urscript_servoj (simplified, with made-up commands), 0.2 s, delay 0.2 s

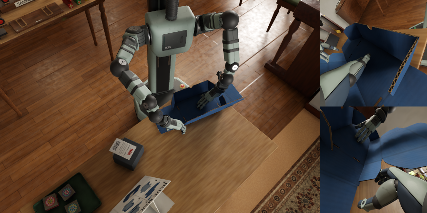R joints 106 32 57 73 30 -38 -105, 586 -132 816, 1 4 -100, 25 97 4, 61, tips 13 2 105, 17 76 105, 3 76 105, -11 77 102. L joints 137 -1 -1 108 -24 -24 -73, 453 135 796, -2 28 -96, -9 96 28, 25, tips 47 -87 62, 22 -121 81, 3 -130 84, -14 -122 82. Torso joints 605. Base. Camera 1161 -399 2017, -52 16 -84, 28 96 1
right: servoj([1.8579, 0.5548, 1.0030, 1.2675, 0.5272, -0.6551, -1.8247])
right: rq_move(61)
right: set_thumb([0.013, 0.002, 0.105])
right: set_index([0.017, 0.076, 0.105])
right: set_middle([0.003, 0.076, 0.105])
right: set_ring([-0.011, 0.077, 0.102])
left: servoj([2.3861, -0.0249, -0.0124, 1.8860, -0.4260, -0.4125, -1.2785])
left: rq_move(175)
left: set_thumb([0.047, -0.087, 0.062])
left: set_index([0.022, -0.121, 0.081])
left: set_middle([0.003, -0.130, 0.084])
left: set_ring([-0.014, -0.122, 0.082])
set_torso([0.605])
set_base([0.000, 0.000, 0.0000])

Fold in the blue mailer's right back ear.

right: servoj([1.8597, 0.6968, 1.0367, 1.4718, 0.4654, -0.5917, -1.8199])
right: set_index([0.018, 0.077, 0.105])
right: set_middle([0.003, 0.076, 0.106])
right: set_ring([-0.010, 0.077, 0.102])
left: servoj([2.3777, -0.0440, -0.0121, 1.8791, -0.4087, -0.4183, -1.2691])
left: rq_move(223)
left: set_middle([0.003, -0.119, 0.095])
set_base([0.000, 0.000, -0.0001])
